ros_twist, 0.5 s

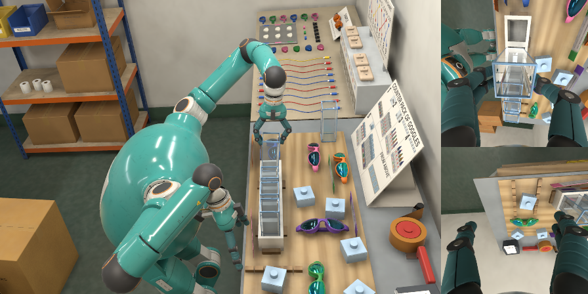R 298 -387 267, 25 0 -97, 0 100 0, 126, tips 0 -75 146, 12 74 147, -12 74 147. L 376 91 243, -9 -9 -99, 100 -1 -9, 53, tips 0 35 145, 12 -36 146, -12 -35 146. Base. Camera 421 -1213 1220, -13 79 -60, 99 9 -11

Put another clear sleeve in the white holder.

right_twist: {linear: {x: 0.000, y: 0.000, z: 0.000}, angular: {x: 0.00, y: 0.00, z: 0.00}}
right_gripper: {position: 0.126}
right_thumb: {thumb_x: 0.000, thumb_y: 0.000, thumb_z: 0.000}
right_index: {index_x: 0.000, index_y: 0.000, index_z: 0.000}
right_middle: {middle_x: 0.000, middle_y: 0.000, middle_z: 0.000}
left_twist: {linear: {x: 0.001, y: -0.007, z: -0.018}, angular: {x: 0.00, y: 0.00, z: 0.00}}
left_gripper: {position: 0.038}
left_thumb: {thumb_x: 0.000, thumb_y: 0.000, thumb_z: 0.000}
left_index: {index_x: 0.000, index_y: 0.000, index_z: 0.000}
left_middle: {middle_x: 0.000, middle_y: 0.000, middle_z: 0.000}
cmd_vel: {linear: {x: 0.000, y: 0.000}, angular: {z: 0.000}}
